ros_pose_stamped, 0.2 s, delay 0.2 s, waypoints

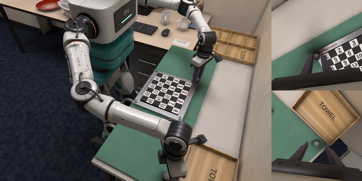R 562 -467 74, 0 0 -100, 57 -82 0, 76. L 524 88 56, 1 1 -100, -35 -94 -1, 29. Base. Camera 586 -760 788, -32 62 -72, 89 45 -1
right_pose: {position: {x: 0.5620, y: -0.4667, z: 0.0745}, orientation: {x: 0.954, y: 0.300, z: 0.000, w: 0.001}}
right_gripper: {position: 0.0758}
left_pose: {position: {x: 0.5242, y: 0.0882, z: 0.0558}, orientation: {x: -0.984, y: 0.178, z: -0.003, w: 0.005}}
left_gripper: {position: 0.0288}
base: {forward: 0.0000, left: 0.0000, turn_left: 0.000}

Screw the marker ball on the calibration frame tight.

right_pose: {position: {x: 0.5620, y: -0.4667, z: 0.0742}, orientation: {x: 0.954, y: 0.300, z: 0.000, w: 0.001}}
left_pose: {position: {x: 0.5241, y: 0.0883, z: 0.0558}, orientation: {x: -0.980, y: 0.199, z: -0.003, w: 0.005}}
left_gripper: {position: 0.0222}
base: {forward: -0.0001, left: 0.0000, turn_left: 0.000}
